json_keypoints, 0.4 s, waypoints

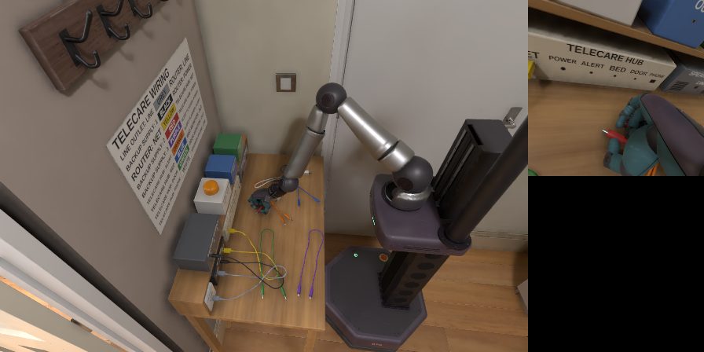R 587 -60 800, 13 22 -97, 88 -47 1, 8, tips 18 30 107, 18 64 107, 6 44 74, -10 40 66, -21 39 59. Base. Camera 394 685 1845, 14 -67 -73, -99 -13 -6
{"arm": {"points": [571.7, -86.4, 915.6, 574.5, -53.0, 799.5, 599.5, -66.5, 799.7], "thumb": [17.6, 30.4, 106.6], "index": [17.8, 63.7, 107.2], "middle": [6.4, 43.7, 73.9], "ring": [-9.5, 40.4, 66.0], "little": [-21.4, 39.3, 59.4]}, "base": [0.0, 0.0, 0.000]}

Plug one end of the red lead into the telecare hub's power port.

{"arm": {"points": [571.4, -86.6, 912.7, 577.1, -54.5, 796.7, 595.0, -64.2, 796.7], "thumb": [17.6, 34.4, 106.6], "index": [19.0, 55.7, 107.6], "middle": [6.4, 43.5, 74.0], "ring": [-9.6, 40.3, 65.5], "little": [-21.0, 39.1, 59.4]}, "base": [-0.1, 0.0, 0.000]}
